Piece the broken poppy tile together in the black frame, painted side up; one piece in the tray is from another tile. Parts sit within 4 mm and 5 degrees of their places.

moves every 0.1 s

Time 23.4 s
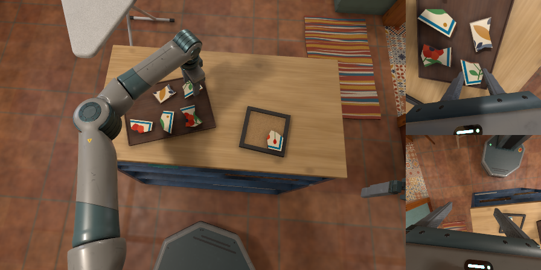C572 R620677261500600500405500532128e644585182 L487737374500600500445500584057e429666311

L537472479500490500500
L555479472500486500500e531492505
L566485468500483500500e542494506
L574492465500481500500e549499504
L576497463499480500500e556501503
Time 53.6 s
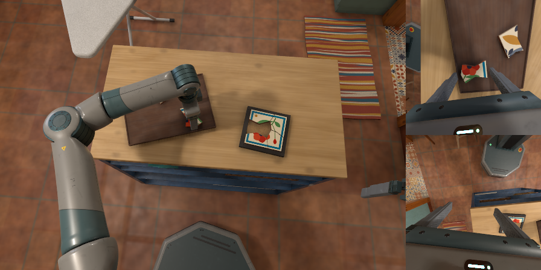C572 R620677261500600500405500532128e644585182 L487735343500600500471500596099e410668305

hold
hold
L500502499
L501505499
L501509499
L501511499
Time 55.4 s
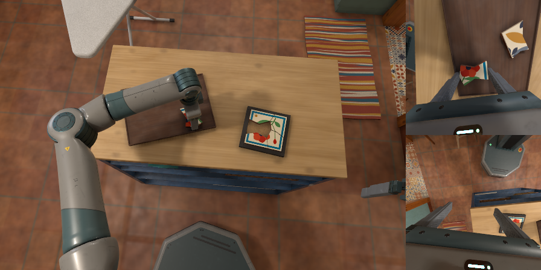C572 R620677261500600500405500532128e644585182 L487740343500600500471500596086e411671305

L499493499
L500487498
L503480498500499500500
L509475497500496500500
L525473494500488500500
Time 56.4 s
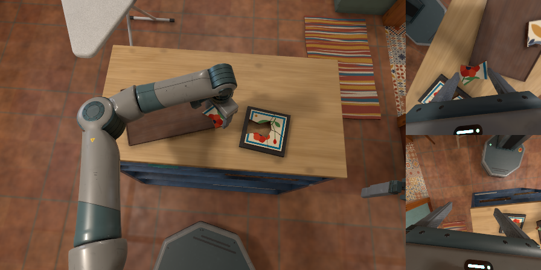C572 R621677261500600500405500532128e644585182 L515728339500600500434500575086e431666311

L586502482501460500500
L583505481501460499500
L577509482501463499500
L568511484501467499500
L550512489500476499500
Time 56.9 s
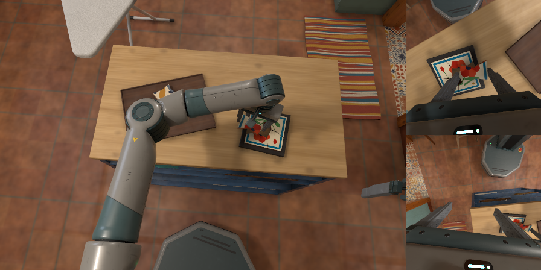C572 R621677260500600500405500532128e644585182 L543731333499600500407499538086e461669312

L532511493500484499500
L516509497
L506506498
L501503499
hold
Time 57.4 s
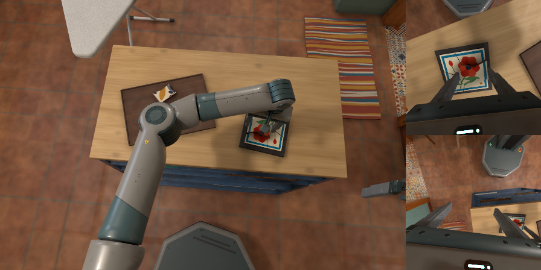C572 R620677261500600500405500532128e644585182 L552734331500600500403500524086e469672310

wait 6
L498498499
hold
hold
hold
L499499500500499500500
L499500501
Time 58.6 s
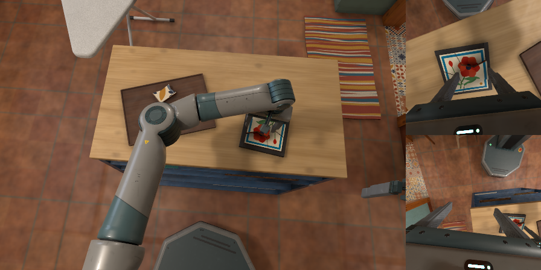C572 R621677260500600500405500532128e644585182 L552735331500600500403500524086e469672310

hold
L499500501
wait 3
L499499499
hold
L499500498
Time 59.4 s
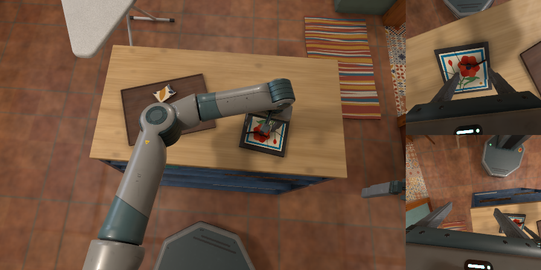C572 R621677260500600500405500532128e644585182 L552735332500600500403500523086e470672310

L499502498
L499504499
L500505499
L500505499
L500505499e502501499
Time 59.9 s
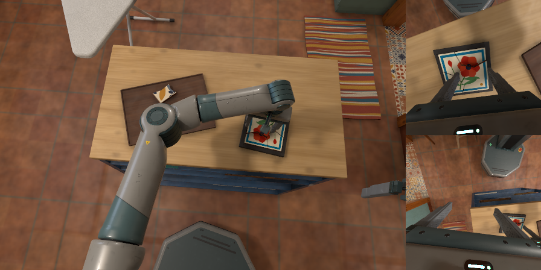C572 R621677260500600500405500532128e644585182 L552737332500600499403500523086e470673310

L499505499e503499500
Le503499500
hold
hold
hold
hold
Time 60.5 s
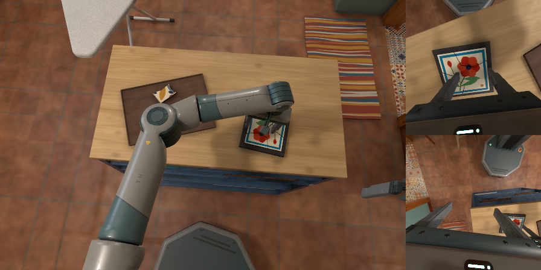C572 R621677260500600500405500532128e644585182 L552738332500600500403500523086e470673310

L499500500501499500514
L499500500501499500506
hold
L498500499500500500500
L498496499
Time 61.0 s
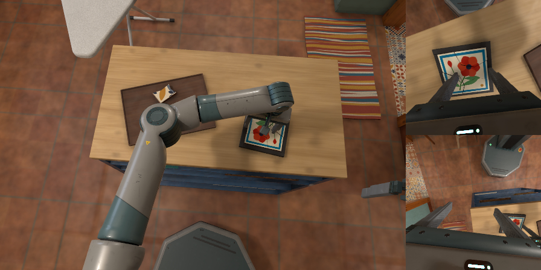C572 R621677260500600500405500532128e644585182 L552738332500600500403500523092e470673310

L499487499
L499475498
L498463497
L494456492500500500518
L488452486
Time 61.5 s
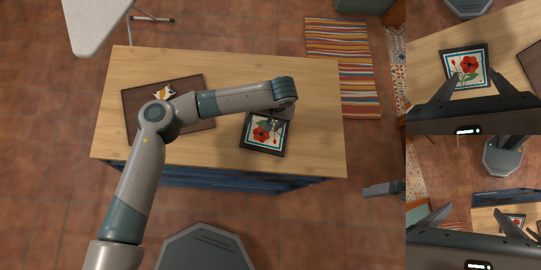C572 R621677260500600500405500532128e644585182 L552727331500600500403500523107e469668311

L483453480500500500536
L479458476
L480467478
L484479483
L490489489
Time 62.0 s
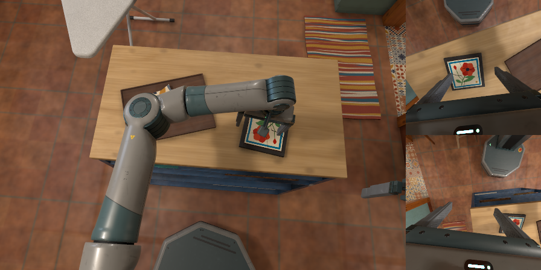C572 R621677260500600500405500532128e644585182 L545714323501600501403500523128e462662312

hold
hold
hold
hold
hold
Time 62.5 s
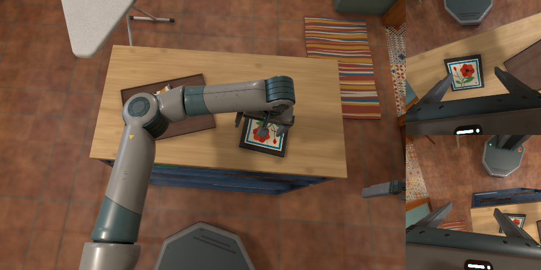C572 R621677260500600500405500532128e644585182 L545713322500600500403500523128e462662313

hold
hold
hold
hold
hold
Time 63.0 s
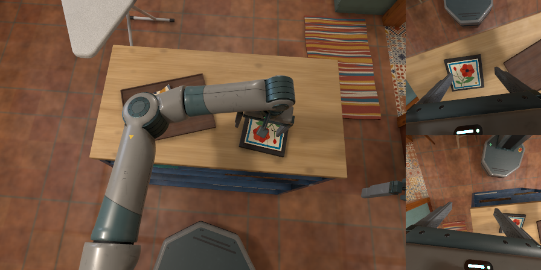C572 R621677260500600500405500532128e644585182 L545713322500600500403500523128e462662313

done
